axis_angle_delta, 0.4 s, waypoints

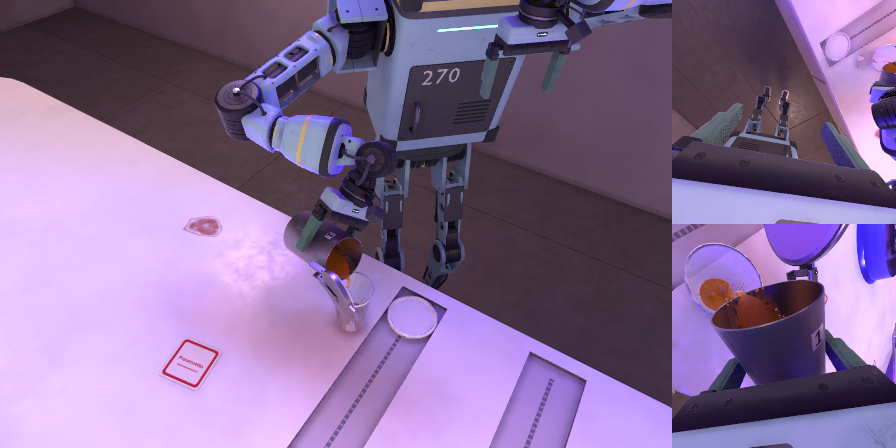R 444 -406 161, 29 -58 -76, 24 -73 64, 93. L 365 -27 432, 0 0 -100, 0 -100 0, 110. Camera 1053 -491 857, -69 13 -71, 19 98 0

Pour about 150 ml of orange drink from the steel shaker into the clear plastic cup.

right position: 0.0 0.0 0.1; rotation: -0.76 -0.65 -0.04 0.2; gripper: 8.3
left position: 0.0 0.0 0.0
